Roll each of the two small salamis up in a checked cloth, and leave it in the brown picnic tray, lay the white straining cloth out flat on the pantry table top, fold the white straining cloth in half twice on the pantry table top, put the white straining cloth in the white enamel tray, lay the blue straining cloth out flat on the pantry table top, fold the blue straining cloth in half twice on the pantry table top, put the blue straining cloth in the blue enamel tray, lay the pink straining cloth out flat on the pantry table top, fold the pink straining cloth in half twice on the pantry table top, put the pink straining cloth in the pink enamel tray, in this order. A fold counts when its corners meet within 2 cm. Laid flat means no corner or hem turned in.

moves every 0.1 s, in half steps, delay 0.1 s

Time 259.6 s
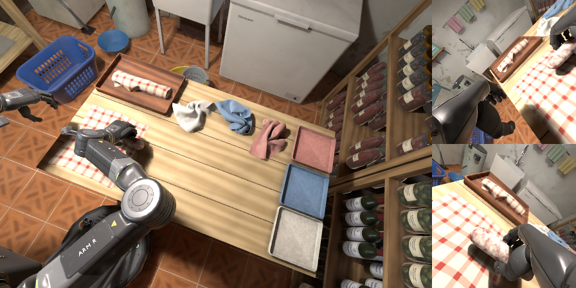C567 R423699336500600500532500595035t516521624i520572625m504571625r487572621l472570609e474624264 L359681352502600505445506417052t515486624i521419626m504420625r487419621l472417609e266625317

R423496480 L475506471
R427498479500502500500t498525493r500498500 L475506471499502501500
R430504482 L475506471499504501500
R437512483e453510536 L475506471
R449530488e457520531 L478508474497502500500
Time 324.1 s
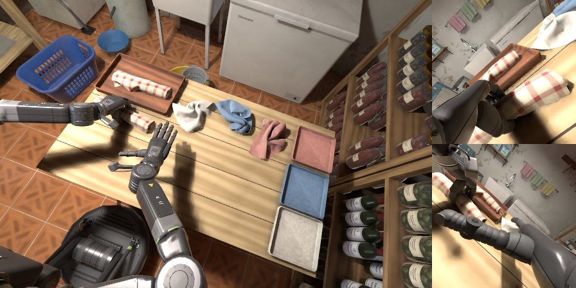C567 R463696324505597525516474595096t623504534i527643597m504656599r482645598l461626582e494626224 L418709371505599513457514411043t515484625i521425626m504425626r487425622l473427609e329643326

Lt500501500m500506500r500506500
Lt500492499i500506499m500504499r501508499l500504500
Lt501480496i500512497m500508497l500504500
Lt502468493i499516496m500509497
Lt502466492i499517496m500509497
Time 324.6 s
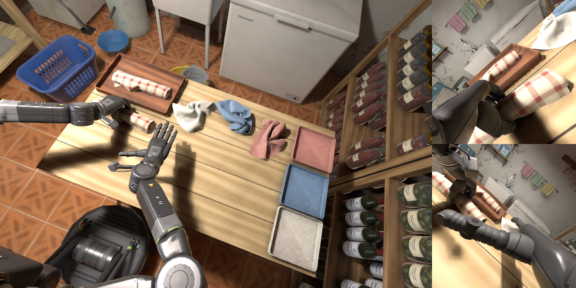C567 R463696324505597525516474595096t623504534i527643597m504656599r482645598l461626582e494626224 L418709371505599513457514411042t516487625i521429625m504429626r487430622l473432609e329643326

hold
hold
L497484500l500501500
L497468500t501467491m500510497
L497446500t501466491i500518495l500502500
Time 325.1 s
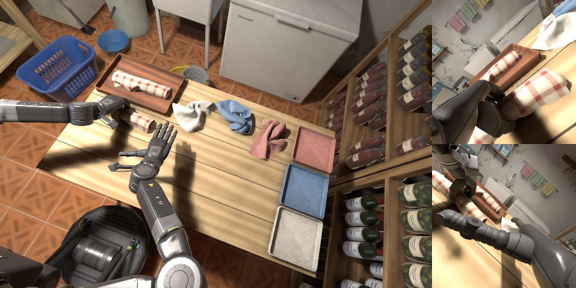C567 R463696324505597525516474595096t623504534i527643597m504656599r482645598l461626582e494626224 L418708371505599513457514411041t517485625i521429626m504429626r488430622l473433609e329643326

L496436499
L489434500i500519495
L479442505500498500500m501511497
L466450510500496500500e472468507
L458456513499494499500r500505498e466470507
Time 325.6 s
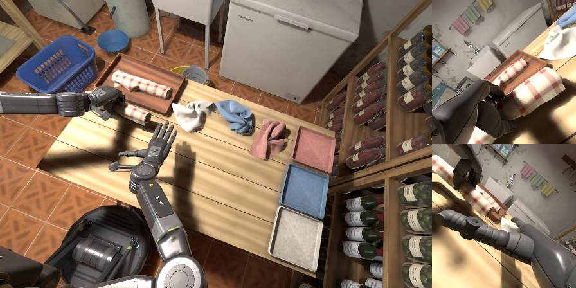C567 R463696324505597525516474595096t623504534i527643597m504656599r482645598l461626582e494626224 L415694372505599513458514410041t518485625i521428626m504429626r488431622l473434609e326636327

L450462516500494500500e463478507
L447462516500494500500t500466491e462480506
L447462516500494500500l500501500e456476503
L448464515500494500500r501504499
L458472513500494500500
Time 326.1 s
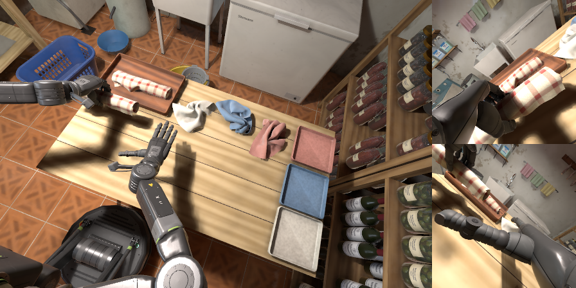C567 R463696324505597525516474595096t623504533i527643597m504656599r482645598l461626582e494626224 L403685376505599513463514408041t518485625i521428626m504430626r487431622l473435609e315630329

L471478508
Lr500504499
hold
L499496499
hold
hold
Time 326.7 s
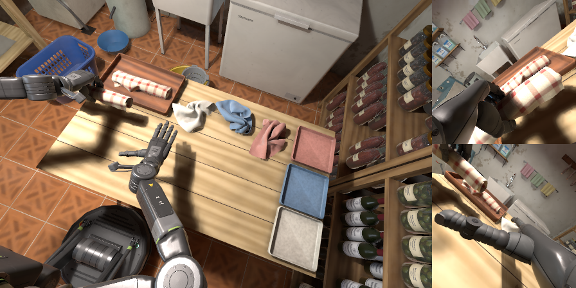C567 R463696324505597525516474595096t623504533i527643597m504656599r482645598l461626582e494626224 L398682378504599513465514407041t518485625i521428626m504430626r487431622l473435610e310628329

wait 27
Li499519495
hold
hold
Li500519495
hold
hold
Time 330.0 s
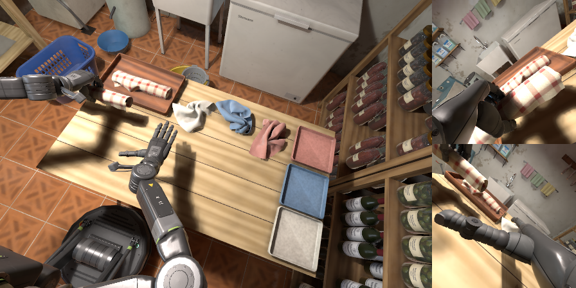C567 R463696324505597525516474595096t623504533i527643597m504656599r482645598l461626582e494626224 L398682378504599513465514407041t519485625i520429626m504430626r487431622l472435610e310628329

hold
hold
hold
hold
hold
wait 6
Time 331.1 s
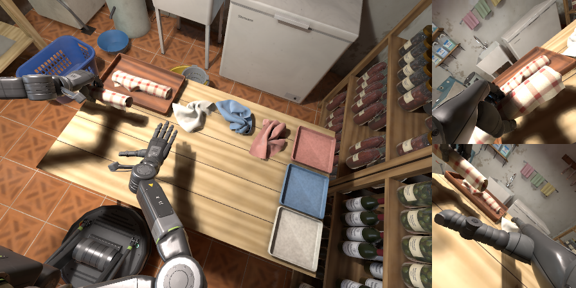C567 R463696324505597525516474595096t623504533i527643597m504656599r482645598l461626582e494626224 L398682378504599513465514407041t519485625i520429626m504430626r487431622l472434610e310628329

hold
hold
hold
hold
hold
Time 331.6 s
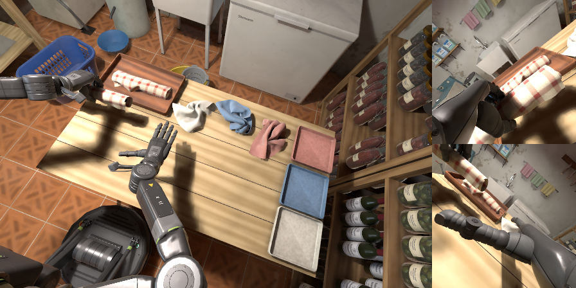C567 R463696324505597525516474595096t623504533i527643597m504656599r482645598l461626582e494626224 L398682378504599513465514407040t519485625i520429626m504430626r487431622l472434610e310628329

hold
hold
Ll500502500
hold
hold
Lt499466491
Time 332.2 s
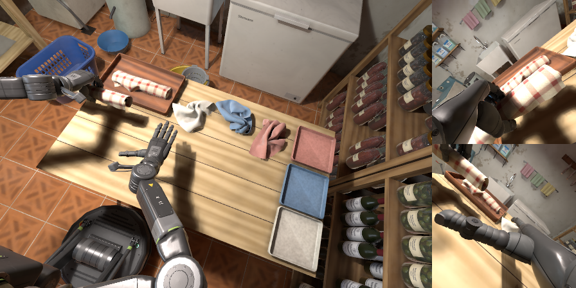C567 R463696324505597525516474595096t623504533i527643597m504656599r482645598l461626582e494626224 L398682378504599513465514407040t519485625i520429626m504430626r487431622l472435610e310628329

B500499500
B501497500
B502496500
B502495500
B502494500
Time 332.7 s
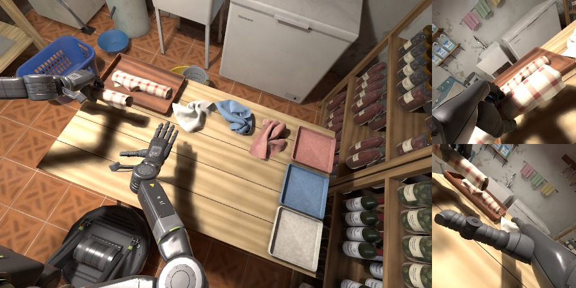C567 R464695324505597525516474595096t623504533i527643597m504656599r482645598l461626582e495626224 L400682378504599513465514407040t519485625i520429626m504430626r487431622l472435610e311628329

B502492500
B502492500
B502491500
B503491499
B503490499
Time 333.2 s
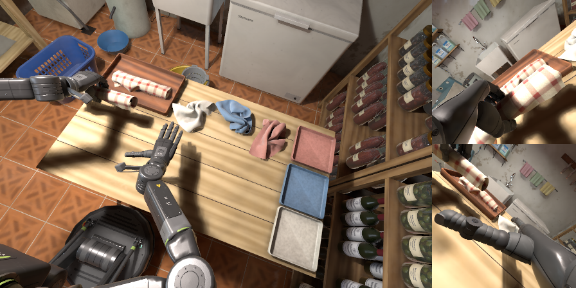C567 R469696323505597525516474595096t623504533i527643597m504656599r482645598l461626582e499626224 L404682377504599513465514407040t519485625i520429626m504430626r487431622l472435610e315628329

B503490500
B503490500
B504490500
B503490500
B503490500
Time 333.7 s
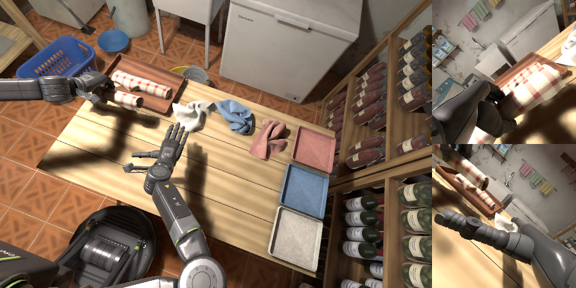C567 R474695323505597525516474595096t623504533i527643597m504656599r482645598l461626582e505626223 L410682377504599513465514407040t519485625i520429626m504430626r487431622l472435610e321628329

B503490499
B503491499
B502492500
L496496499 B502492500
B502493500
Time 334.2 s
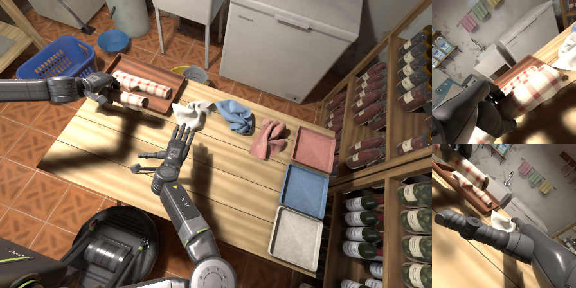C567 R480696323505597525517474595096t623504533i527643597m504656599r482645598l461626582e510626223 L415682377504599513465514407040t519485625i520429626m504430626r487431622l472435610e326628328

B502494500
B502495500
B501497500
B501498500
hold
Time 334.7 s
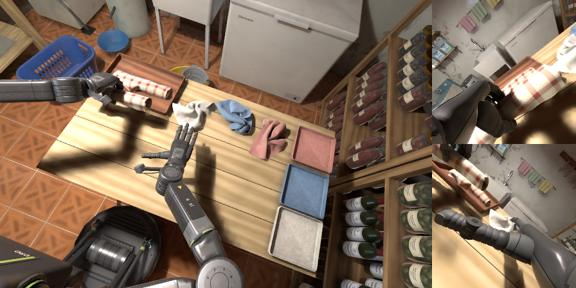C567 R483696322505597525517474595096t623504533i527643597m504656599r482645598l461626582e513626223 L418682377504599513465514407040t519485625i520429626m504430626r487431622l472435610e329628328

hold
B500499500
B500498500
B501496500
B502495500
